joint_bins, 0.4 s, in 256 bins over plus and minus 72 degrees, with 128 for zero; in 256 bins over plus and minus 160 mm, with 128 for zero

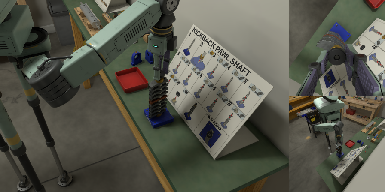R joints 70 110 -66 98 -65 109 -113, 659 -128 222, 0 0 -100, 51 86 0, 32. Torso joints 619. Base. Camera 545 -843 761, 7 74 -67, 100 -9 0

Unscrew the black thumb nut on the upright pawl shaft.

128 128 128 128 128 129 89 94 128 128 128 128
